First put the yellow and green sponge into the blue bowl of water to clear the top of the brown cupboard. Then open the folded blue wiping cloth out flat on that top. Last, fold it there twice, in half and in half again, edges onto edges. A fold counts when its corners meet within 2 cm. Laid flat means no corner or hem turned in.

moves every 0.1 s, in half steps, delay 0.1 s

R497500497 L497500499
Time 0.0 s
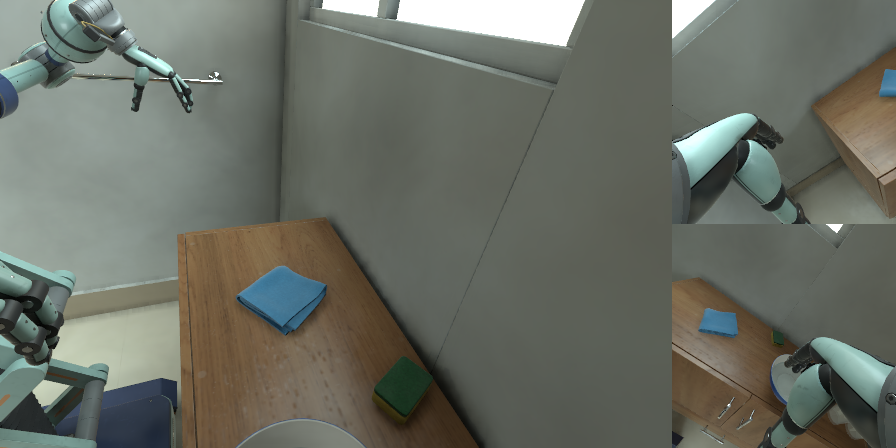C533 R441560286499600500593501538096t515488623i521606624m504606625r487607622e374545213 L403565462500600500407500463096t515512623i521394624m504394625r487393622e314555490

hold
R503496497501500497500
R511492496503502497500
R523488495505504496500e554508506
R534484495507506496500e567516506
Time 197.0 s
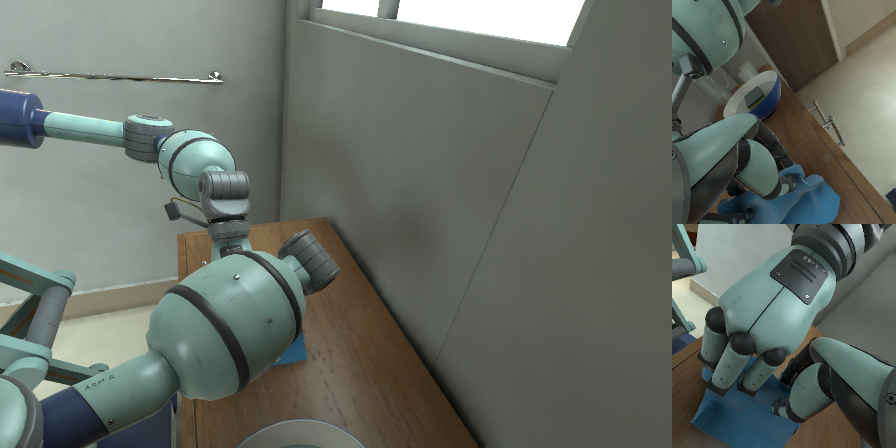C533 R490620353500600500462500593010t515533625i521558626m503557626r487550621e448570270 L472615344500600500463500593010t514467625i521442626m504442625r487447622e407572426

R502522487 L500526487
R499526496 L496530495
R497524499 L496530499
R496520501 L494522502
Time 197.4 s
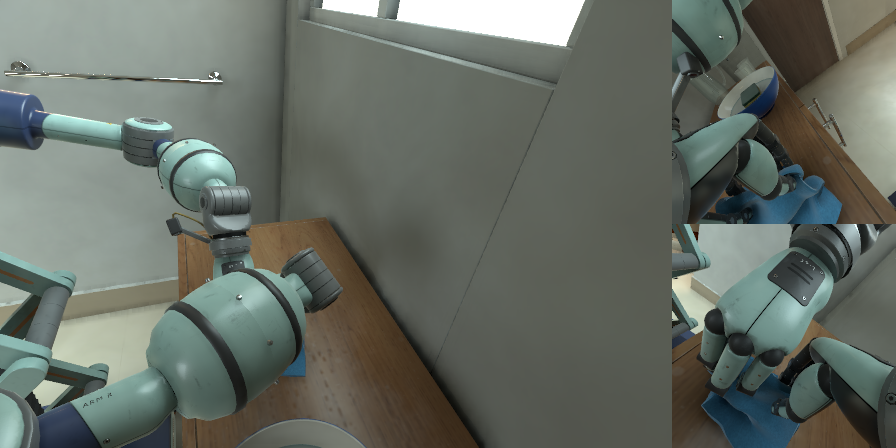C533 R491625351500600500462500593010t515533625i522558626m503557626r487550621e447572269 L473621342500600500463500593010t514467625i521442626m504442625r487447622e407572422

R496514501 L494516502
R496506501500500500500 L494508502
hold
hold
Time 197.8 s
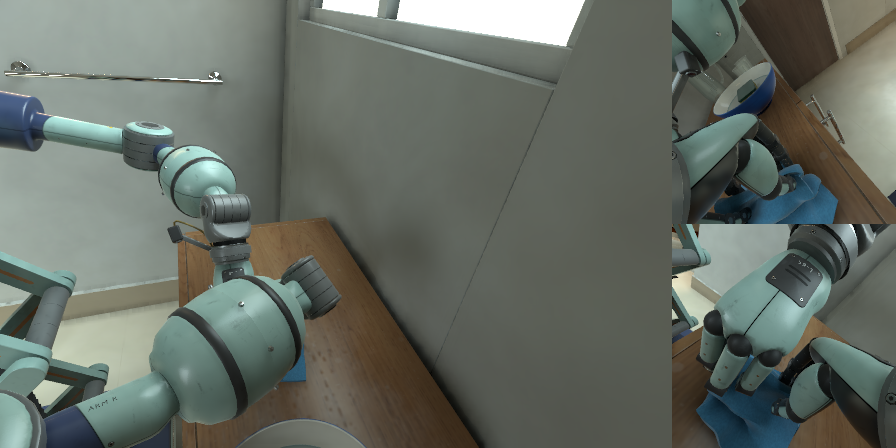C533 R491627351500600500462500593010t515533625i522558626m503557626r487550621e447573269 L473624342500600500463500593010t514467625i521442626m504442625r487447622e407575423

hold
hold
hold
hold
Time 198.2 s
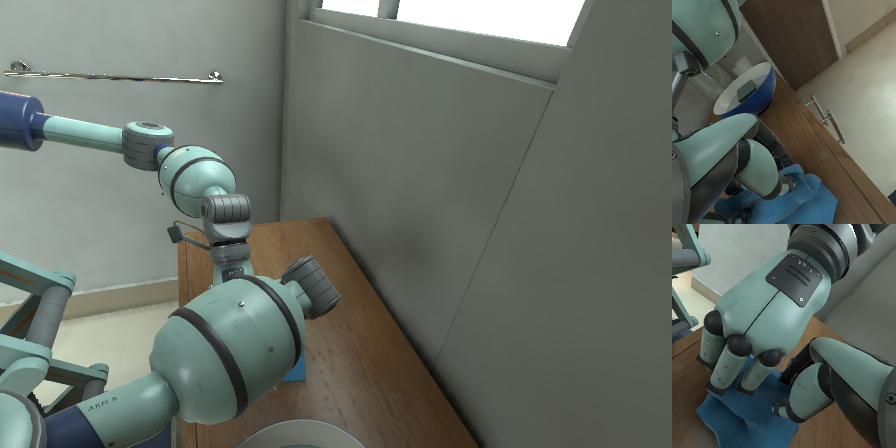C533 R491627351500600500462500593010t515533625i522558626m503557626r487550621e447573269 L473624342500600500463500593010t514467625i521442626m504442625r487447622e407575423

hold
hold
hold
hold
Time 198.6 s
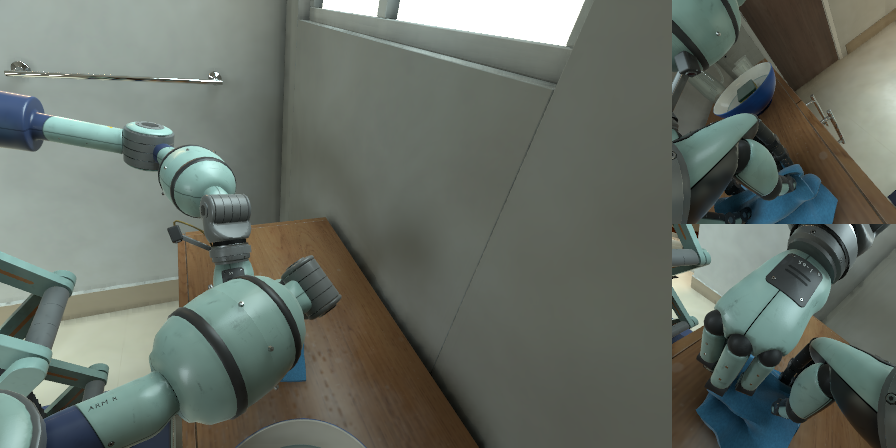C533 R491627351500600500462500593010t515533625i522558626m503557626r487550621e447573269 L473624342500600500463500593010t514467625i521442626m504442625r487447622e407575423

hold
hold
hold
hold
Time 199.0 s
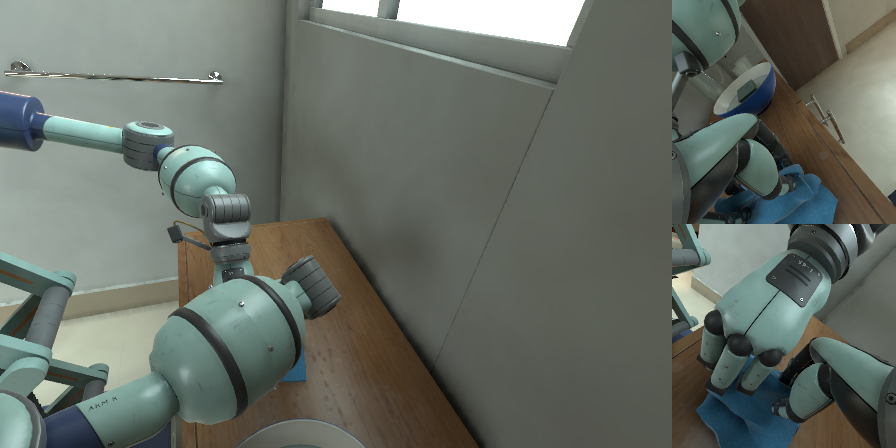C533 R491627351500600500462500593010t515533625i522558626m503557626r487550621e447573269 L473624342500600500463500593010t514467625i521442626m504442625r487447622e407575423

hold
hold
hold
hold
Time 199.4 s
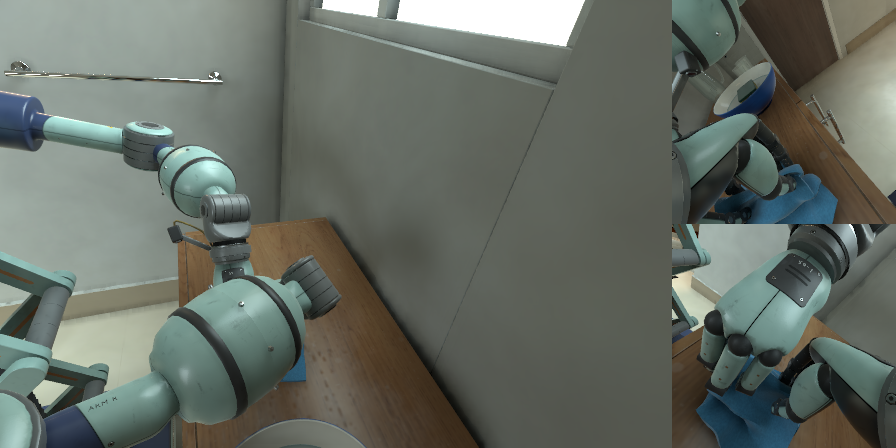C533 R491627351500600500462500593010t515533625i522558626m503557626r487550621e447573269 L473624342500600500463500593010t514467625i521442626m504442625r487447622e407575423

hold
Lt501503500i500496500m500495501r500493500
Lt501509500i500489500m500488501r500486500
Lt501513500i500486500m500485501r500483500
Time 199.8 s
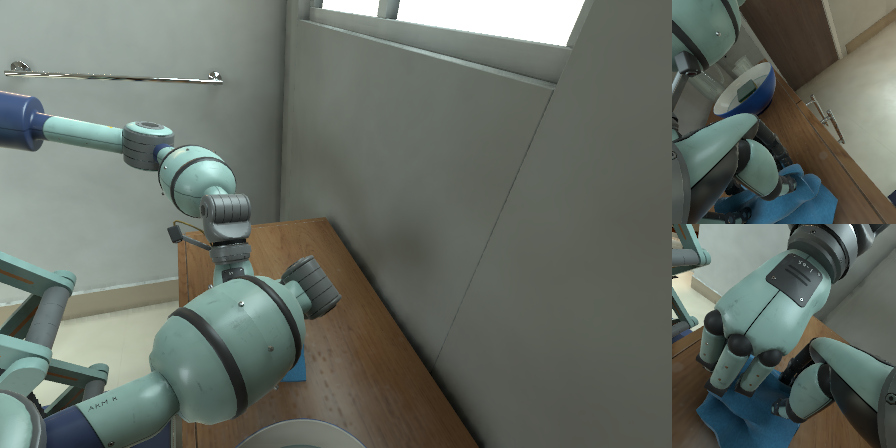C533 R491627351500600500462500593010t515533625i521558626m503557626r487550621e447573269 L473624342500600500463500593014t515468625i521440626m504439625r487444622e407575423

Lt500510500i500489500m500489500r501489499
Lr500491500
Lr500495500
hold
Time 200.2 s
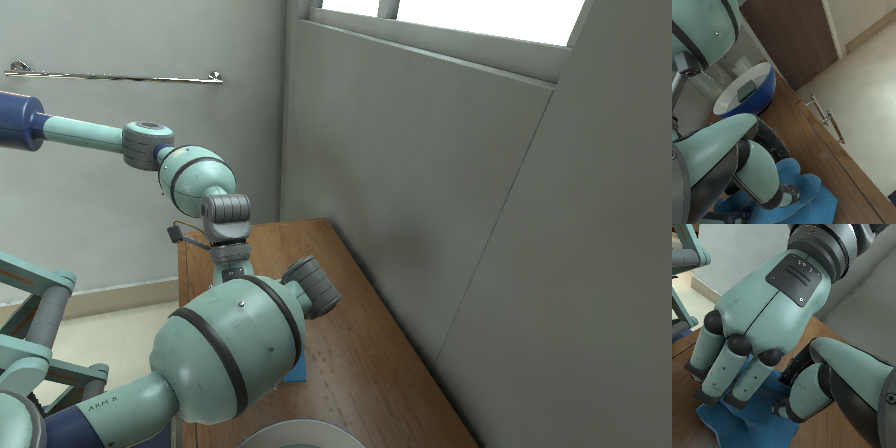C533 R491627351500600500462500593010t515533625i521558626m503557626r487550621e447573269 L473624342500600500463500593038t515479625i521427626m504426626r488428622e407575423

hold
hold
hold
hold
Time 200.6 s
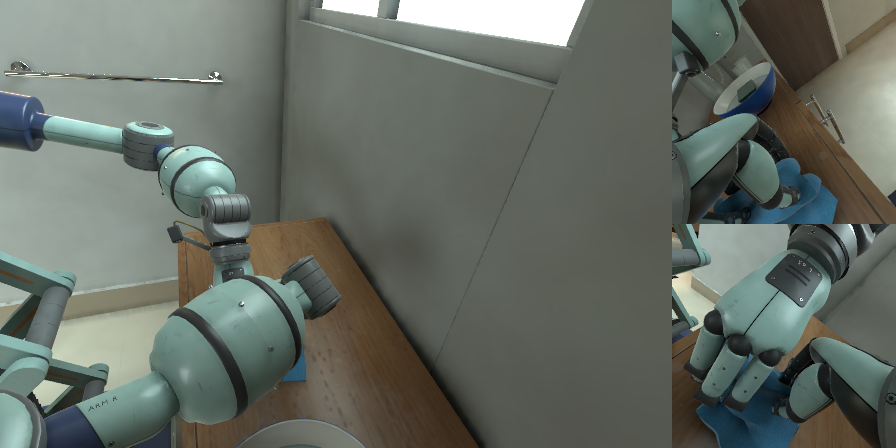C533 R491627351500600500462500593010t515533625i521558626m503557626r487550621e447573269 L473624342500600500463500593038t515480625i521426626m504426626r487426622e407575423

hold
hold
L496494499497500499500
L494480502492502496500
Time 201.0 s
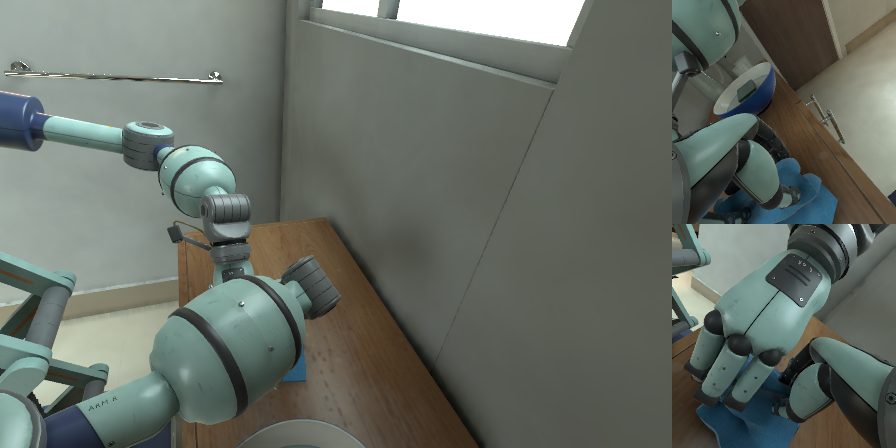C533 R491627351500600500462500593010t515533625i521558626m503557626r487550621e447573269 L473624342500600500463500593038t515480625i521426626m504426626r487426622e407575423

L494466506486504494500e495502518
L490460514477506493500e487508538
L488466523472508490500e480522548
L486482530467510490500e474546548
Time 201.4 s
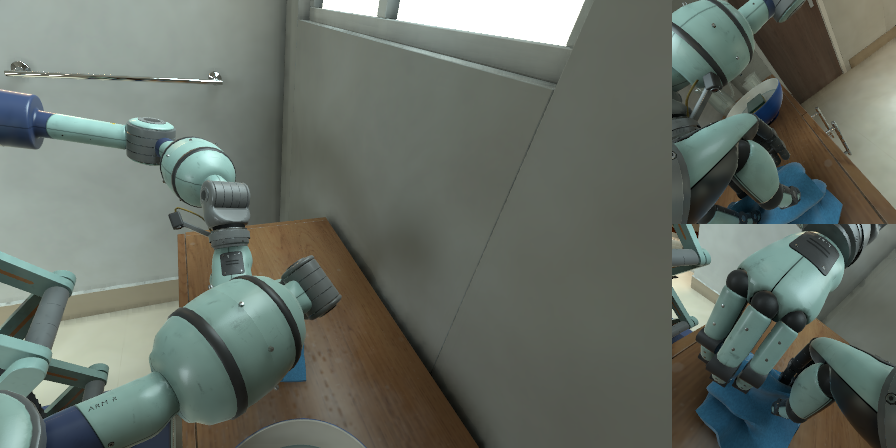C533 R491627351500600500462500593010t515533625i521558626m503557626r487550621e447573269 L472617344505599487466514593038t515480625i521426626m504426626r487426622e405574429

L488494535467510490500
L487504538468510491500
L488508535468510491500
L490514528466508492500
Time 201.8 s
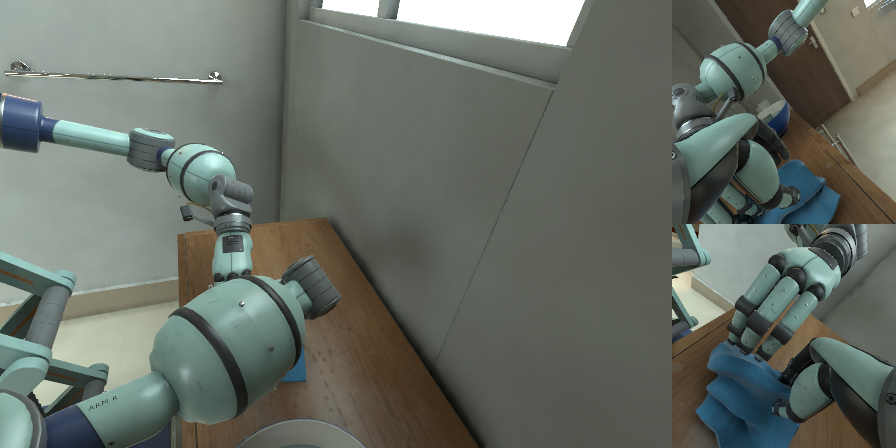C533 R491627351500600500462500593010t515533625i521558626m503557626r487550621e447573269 L471616351510592463475538589039t515480625i521426626m504426626r487426622e399584440

L494522521468508491500
L500536506470506491500
L503540495473506494500
L503534489482504497500
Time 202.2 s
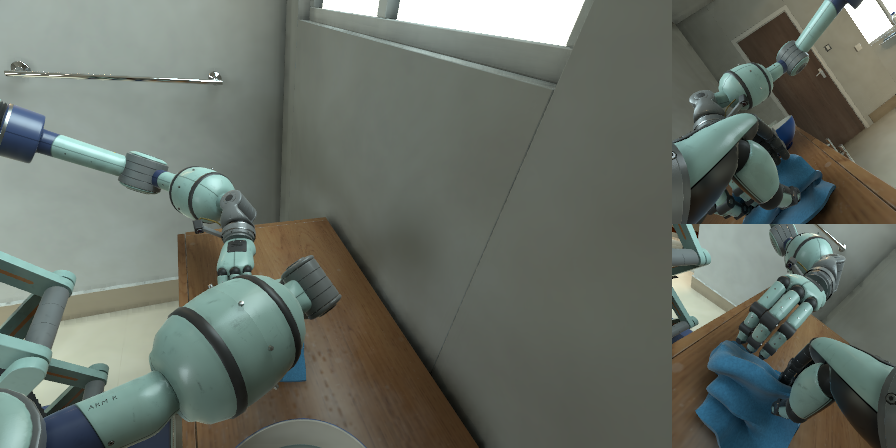C533 R491627352500600500462500593010t515533625i521558626m503557626r487550621e447573269 L471622353513581442482559578039t515480625i521426626m504426626r487426622e391600441

L501524491491502497500
L501518491
L499518492
hold
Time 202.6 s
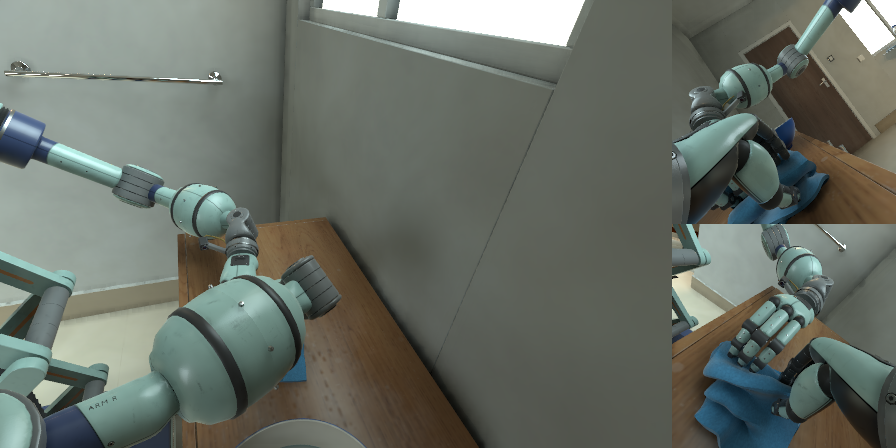C533 R491627351500600500462500593010t515533625i521558626m503557626r487550621e447573269 L472627352514576437484565575039t515480625i521426626m504426626r487426622e390607435

hold
Lt500501500
hold
hold
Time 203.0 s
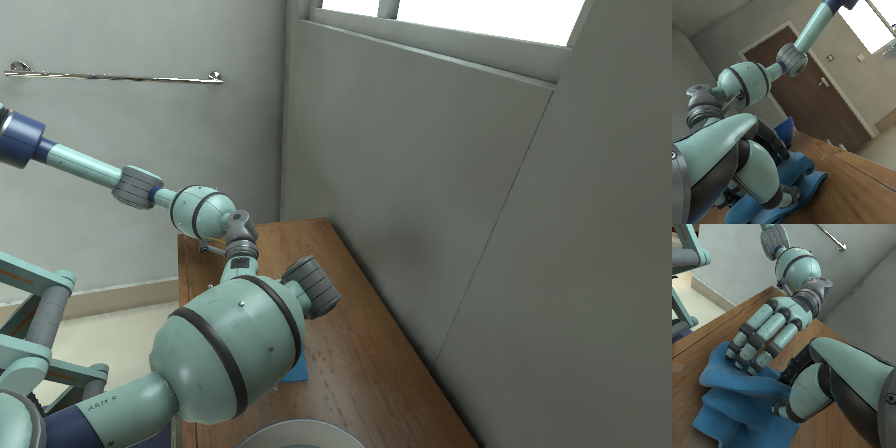C533 R491627351500600500462500593010t515533625i521558626m503557626r487550621e447573269 L472628351514576437484564575038t515479625i521426626m504426626r487426622e390608435

Lt500502500
hold
hold
Lt500502500
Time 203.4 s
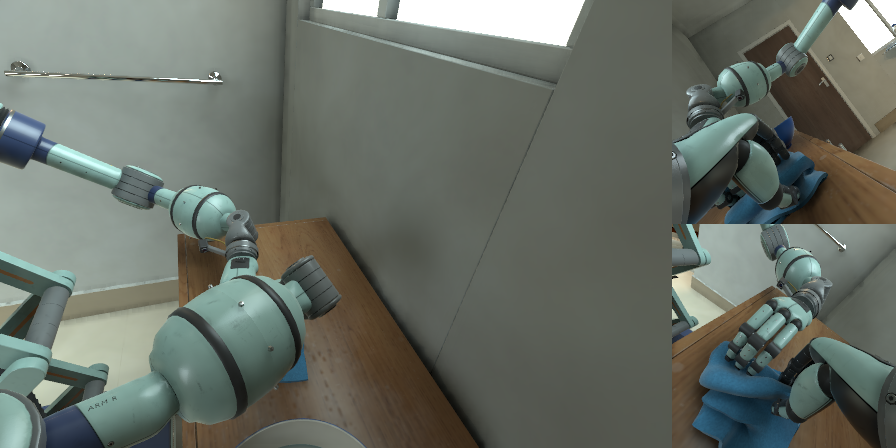C533 R491627351500600500462500593010t515533625i521558626m503557626r487550621e447573269 L472628351514576437484564575038t515479624i521426626m504426626r487426622e390608435

hold
Lt500503500
L497500499
L497502499
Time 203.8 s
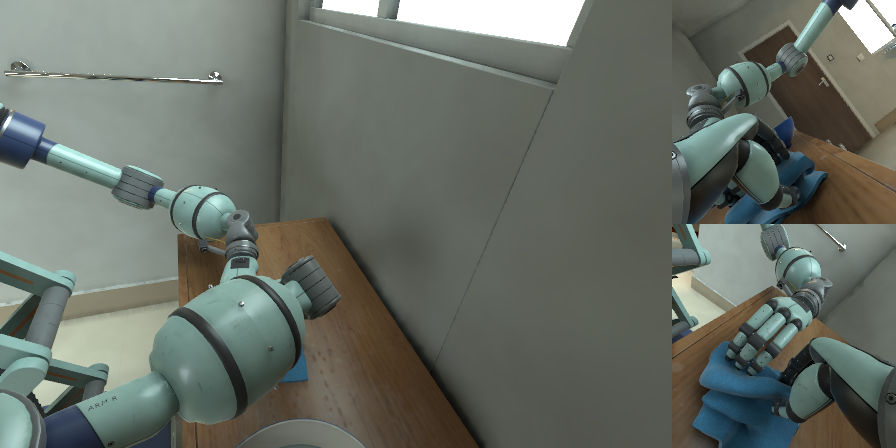C533 R491627351500600500462500593010t515533625i521558626m503557626r487550621e447573269 L472628351514576437484564575038t515480624i521426626m504426626r487426622e390608435

L494504502
L492502509
L491502518
L487500525t500504501
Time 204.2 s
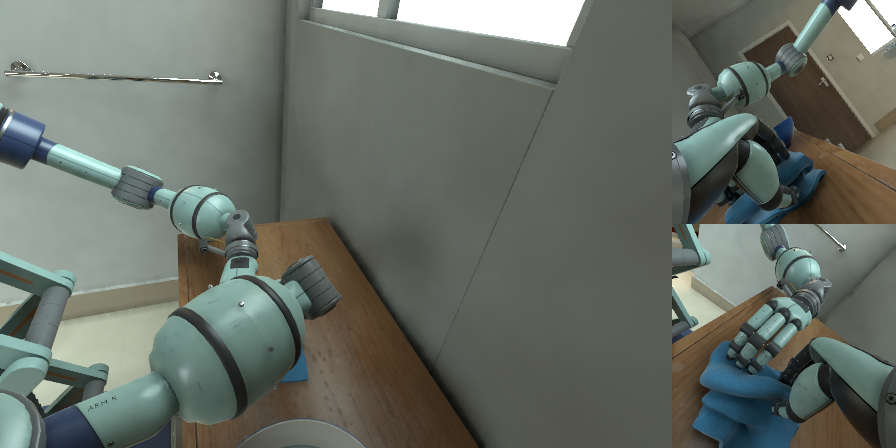C533 R491627351500600500462500593010t515533625i521558626m503557626r487550621e447573269 L472628352514577437484564575037t515479624i521426626m504426626r487426622e389608435

L483500531t500505501e496496514
L482500535
L482500535t500506501
L481500533
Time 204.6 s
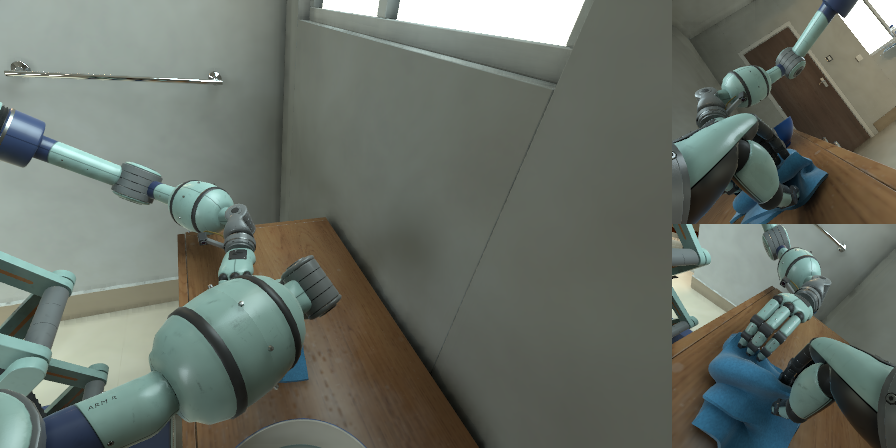C533 R491627351500600500462500593010t515533625i521558626m503557626r487550621e447573269 L469628359514577437484564575037t515479624i521426626m504426626r487426622e386608440

L484500528
L486500523t501507500
L490500516
hold
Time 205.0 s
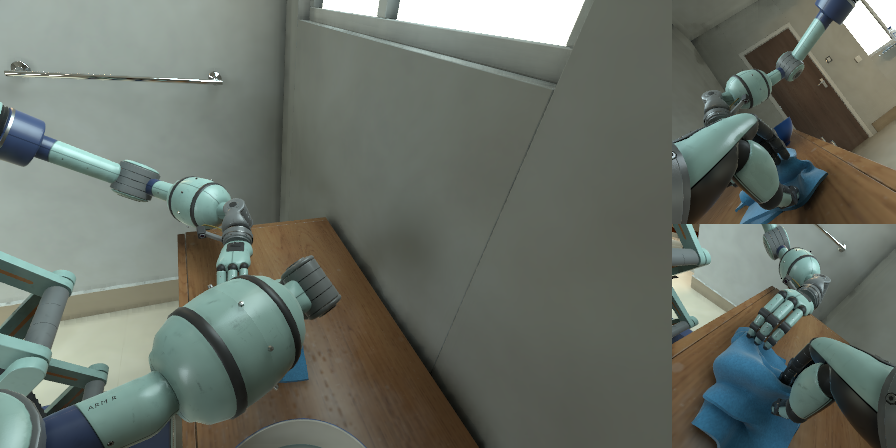C533 R491627351500600500462500593010t515533625i521558626m503557626r487550621e447573269 L467628365514577437484564575038t515479624i521426626m504426626r487426622e383609445

hold
Lt500506501
hold
hold
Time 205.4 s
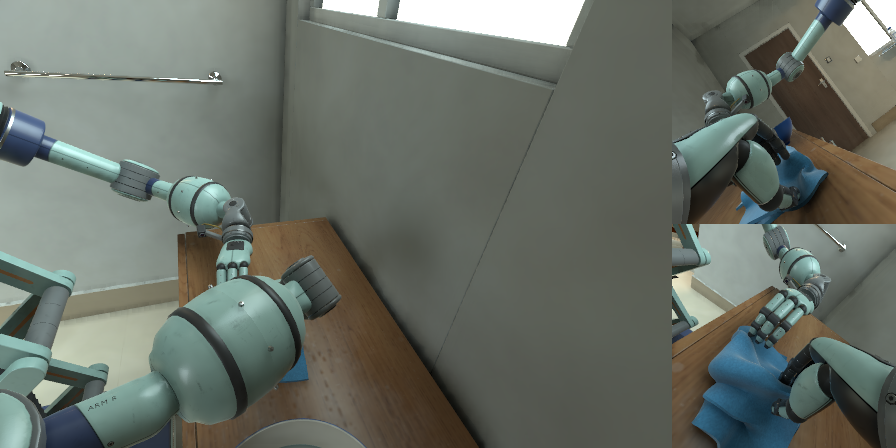C533 R491627351500600500462500593010t515533625i521558626m503557626r487550621e447573269 L467628365514576437484564575038t515480624i521426626m504426626r487426622e383609445

hold
hold
Lt500507501
hold
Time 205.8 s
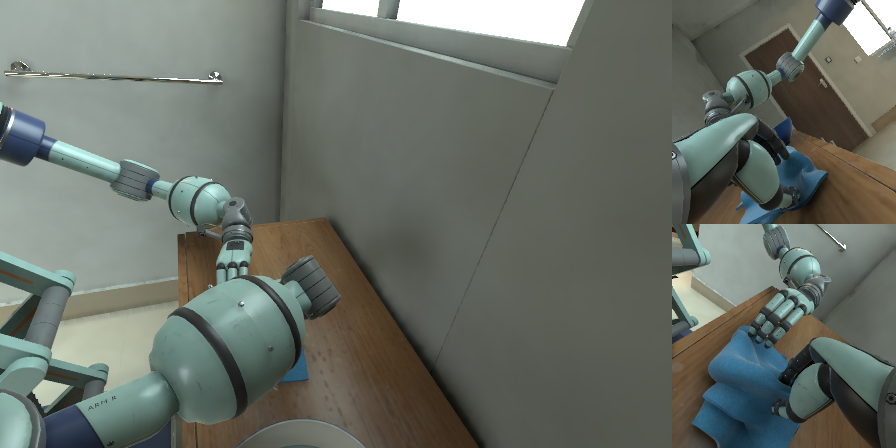C533 R491627351500600500462500593010t515533625i521558626m503557626r487550621e447573269 L467628365514576437484564575038t515480624i521426626m504426626r487426622e383609445

hold
hold
R496496499
R493484504 Lt500507500
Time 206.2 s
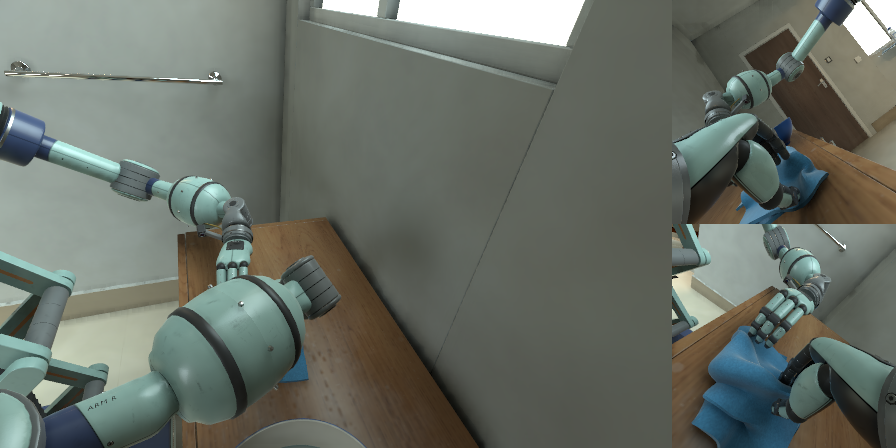C533 R491627351500600500462500593010t515533625i521558626m503557626r487550621e447573269 L467628365514576437484564575039t515480625i521426626m504426626r487426622e383609445

R491468511e510488526
R488454521497500499500e515478535
R486448528496500499500
R482450535496500499500 L496502501
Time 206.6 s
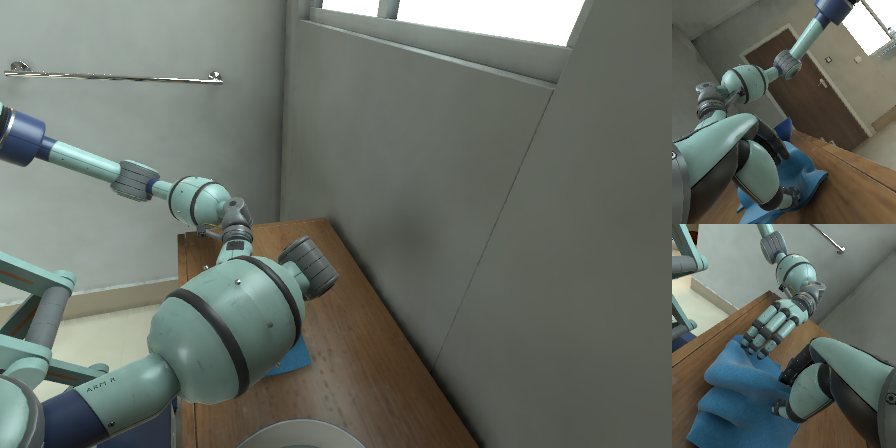C533 R489620355501600499462501593010t515533625i521558626m503557626r487550621e448570270 L467628365514577437484564575039t515480624i521426626m504426626r487426622e383609445

R481456538495500497500 L496502506
R481470538495500497500 L492502513
R484484535495500497500 L488502523
R481502540495500497500 L481502540
